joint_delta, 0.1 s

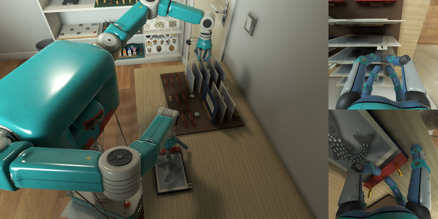R joints 97 9 -93 82 94 -69 -27, 381 74 781, -1 0 -100, -46 89 1, 16, tips 0 -16 112, 77 0 121, 0 14 112, -85 0 118. L joints 68 100 -78 81 107 -78 -22, 399 630 891, 0 -1 -100, -96 28 0, 22, tips 0 18 123, 17 0 123, 0 -18 124, -18 0 123. Torso joints 361. Base. Camera 526 -369 1549, -22 64 -74, 94 33 0

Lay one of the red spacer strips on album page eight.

R498499499500498502501497t500499500i500500500m500501500r502500501 L490496496502500515501490t500496500i496500500m500505500r505500500 B500500500
